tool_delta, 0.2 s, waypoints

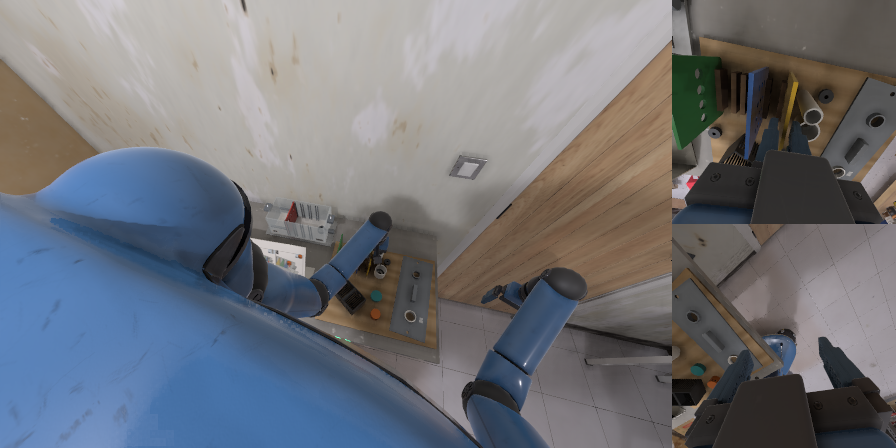R 516 720 181, 0 100 0, 79 0 -62, 94. L 143 816 420, 0 100 0, 97 0 -23, 18. Base. Head 38 55. Camera 936, 0 82 57, 100 0 0

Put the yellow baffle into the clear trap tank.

L500500505 B500500500
